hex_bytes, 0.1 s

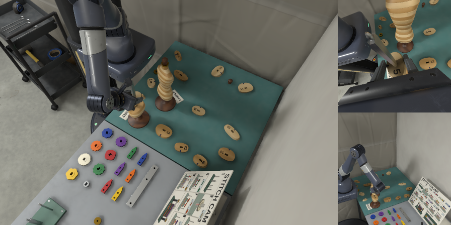R -137 805 576, 37 70 61, 85 0 -52, 50. Base. Camera 986, 1 85 53, 100 -1 0

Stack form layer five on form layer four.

7917FC86F800800800914800800800
